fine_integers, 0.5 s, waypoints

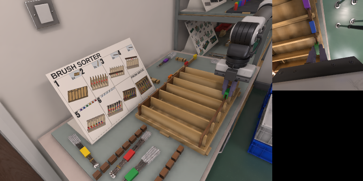R 540 94 915, 0 0 -100, -100 0 0, 12. Base. Camera 455 673 1308, 58 -57 -58, -75 -65 -10
53982,9420,91468,-22221,22187,7,1219,0,0,0

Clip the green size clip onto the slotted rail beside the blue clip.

53977,9438,90652,-22125,22280,2,19,3,0,0
